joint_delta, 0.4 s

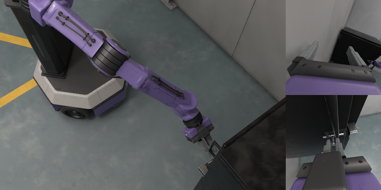R joints 80 32 35 49 31 41 -67, 674 -517 662, 57 -56 -60, -70 -71 0, 17. L joints 116 98 65 119 101 7 -12, 576 357 1066, 91 -40 -7, -39 -92 9, 94. Torso joints 675. Camera 508 -902 1959, -8 40 -91, 99 15 -2

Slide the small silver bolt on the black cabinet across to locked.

R510524492526474495523494 L496500504502488500513500
